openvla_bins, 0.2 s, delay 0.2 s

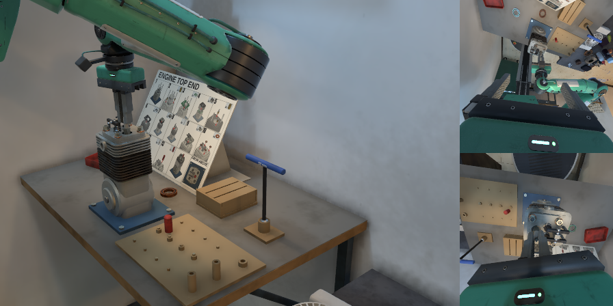R -248 -84 1165, 2 93 38, -83 -19 52, 9. L -168 -445 1240, -27 95 -13, 79 14 -60, 110. Base. Camera 610, -1 -93 -38

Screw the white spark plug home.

127 128 128 130 211 160 15 128 128 128 128 128 128 255 128 128 128
